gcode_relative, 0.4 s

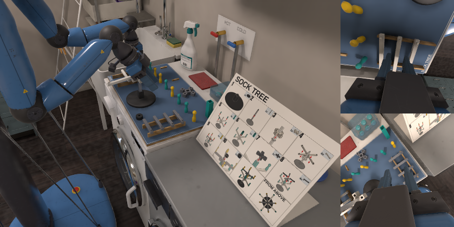R 480 -169 1070, 55 -17 -82, -42 -90 -10, 33. L 537 230 935, 0 -1 -100, -100 4 0, 30. Base. Camera 173 -928 1570, 35 71 -62, 90 -44 0

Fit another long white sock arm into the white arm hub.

T2 G91 G1 X1.3 Y1.4 Z-4.5 A0.1 B0.3 C1.3 S30.0
